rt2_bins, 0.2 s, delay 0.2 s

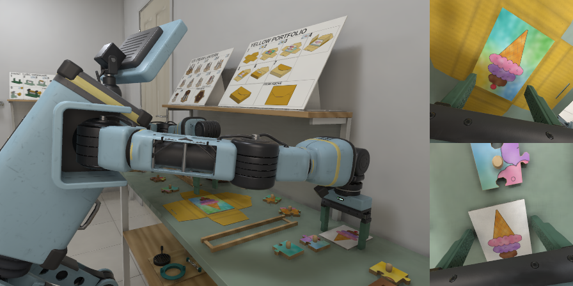R 637 -495 12, 0 0 -100, 0 100 0, 96. L 445 -91 53, 0 0 -100, -97 -26 0, 82. Base. Camera -9 -869 355, 52 84 -15, 85 -53 3

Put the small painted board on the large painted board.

0 128 128 130 128 128 128 82 128 129 128 128 128 130 65 128 128 128
